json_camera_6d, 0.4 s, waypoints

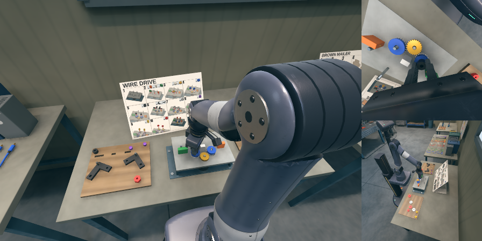R 64 124 660, 0 70 72, -49 63 -61, 22. Base. Head -10 46. Camera 677, 0 -70 -72
{"arm": {"position": [0.064, 0.124, 0.660], "rotation": [0.872, 0.354, -0.338, -0.489, 0.626, -0.608], "gripper": 0.022}, "base": [0.000, 0.000, 0.000], "head": [-0.170, 0.802]}

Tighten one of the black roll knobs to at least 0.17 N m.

{"arm": {"position": [0.064, 0.123, 0.659], "rotation": [0.872, 0.354, -0.339, -0.490, 0.625, -0.607], "gripper": 0.037}, "base": [0.000, 0.000, 0.000], "head": [-0.170, 0.802]}
